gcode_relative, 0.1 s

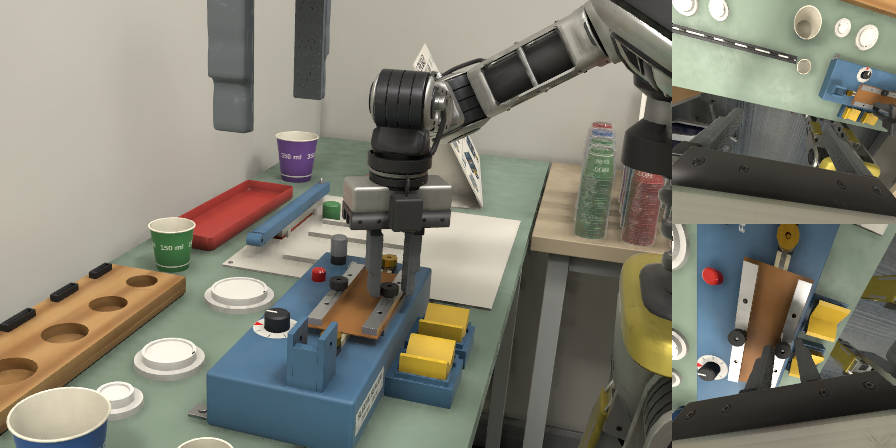R 304 34 916, 0 0 -100, -87 -50 0, 29. L 302 393 1182, 0 0 -100, 0 -100 0, 110. Base. Camera 122 837 1261, 28 -90 -32, -95 -31 4

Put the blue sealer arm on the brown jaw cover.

T1 G91 G1 X0.2 Y0.6 Z-0.3 A-0.1 B0.0 C1.4 S28.9
